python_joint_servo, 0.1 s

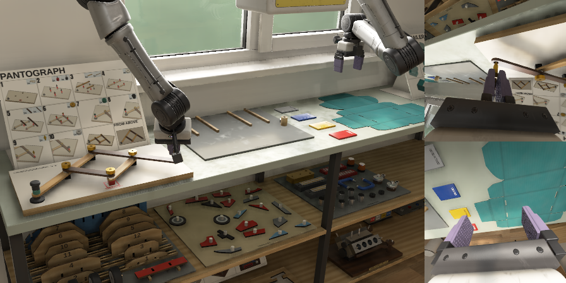R joints -36 17 35 132 33 -106 -12, 165 -447 189, 0 0 -100, 0 -100 0, 94. L joints -49 79 -64 108 -90 -47 129, -60 423 97, 45 -27 -85, 51 86 0, 6. Torso joints 503. Base. Camera -1130 929 600, 80 -47 -38, -50 -87 2
right.servo_j([-0.623, 0.302, 0.605, 2.307, 0.583, -1.844, -0.214])
right.gripper.move(0.094)
left.servo_j([-0.854, 1.373, -1.121, 1.888, -1.579, -0.816, 2.255])
left.gripper.move(0.006)
torso.move(0.503)
base.move(0.000, 0.000, 0.000)

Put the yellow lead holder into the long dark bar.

left.servo_j([-0.847, 1.361, -1.119, 1.872, -1.584, -0.806, 2.260])
left.gripper.move(0.000)
